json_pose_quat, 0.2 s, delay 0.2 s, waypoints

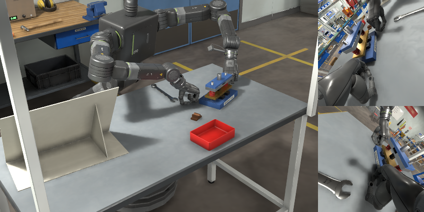R 473 -112 -5, 0 0 -100, 44 90 0, 5, tips 18 32 106, 18 60 107, 6 44 64, -10 41 57, -22 41 52. L 524 149 -4, 0 0 -100, -46 89 1, 5, tips 18 -33 106, 18 -60 108, 6 -44 63, -10 -41 57, -22 -41 51. Base. Camera 1408 -1533 909, -54 69 -47, 80 60 -4
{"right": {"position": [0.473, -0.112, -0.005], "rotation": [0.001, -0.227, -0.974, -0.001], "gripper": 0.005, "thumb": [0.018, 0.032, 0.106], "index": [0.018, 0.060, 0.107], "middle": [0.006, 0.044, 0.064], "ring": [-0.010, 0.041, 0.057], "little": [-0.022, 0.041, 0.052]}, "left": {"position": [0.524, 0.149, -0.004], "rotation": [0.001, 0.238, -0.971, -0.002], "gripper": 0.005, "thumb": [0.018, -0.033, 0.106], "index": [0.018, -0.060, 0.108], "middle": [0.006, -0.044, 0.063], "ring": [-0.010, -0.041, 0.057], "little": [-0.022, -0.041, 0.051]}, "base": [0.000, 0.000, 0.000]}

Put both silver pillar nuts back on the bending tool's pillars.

{"right": {"position": [0.473, -0.112, 0.005], "rotation": [0.002, -0.223, -0.975, -0.001], "gripper": 0.000, "thumb": [0.019, 0.042, 0.101], "index": [0.020, 0.050, 0.102], "middle": [0.006, 0.045, 0.063], "ring": [-0.010, 0.043, 0.056], "little": [-0.021, 0.041, 0.052]}, "left": {"position": [0.524, 0.149, 0.011], "rotation": [0.001, 0.246, -0.969, -0.002], "gripper": 0.000, "thumb": [0.019, -0.041, 0.103], "index": [0.020, -0.050, 0.103], "ring": [-0.010, -0.043, 0.056], "little": [-0.021, -0.041, 0.052]}}
